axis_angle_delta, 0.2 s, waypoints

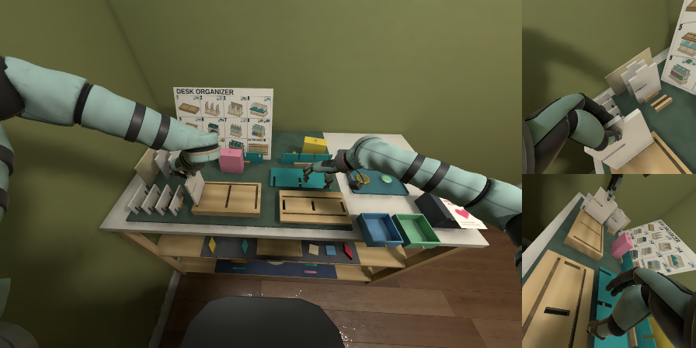R 509 -170 912, 0 0 -100, 50 87 0, 54, tips 12 6 104, 17 73 105, 3 73 105. L 495 246 960, 27 0 -96, 0 -100 0, 2, tips 13 -31 104, 18 -45 105, 3 -46 105. Base. Camera 133 2 1383, 66 3 -75, 4 -100 0

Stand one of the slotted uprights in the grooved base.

right thumb: 0.0 0.0 0.0; index: 0.0 -0.1 0.0; middle: 0.0 0.0 0.0
left position: -0.2 0.0 -0.1; rotation: -0.23 0.95 -0.22 0.1; gripper: 0.0; thumb: 0.4 -2.7 -1.4; index: -0.2 1.8 -0.9; middle: 0.1 1.0 -0.5
base: 0.0 0.0 0.0
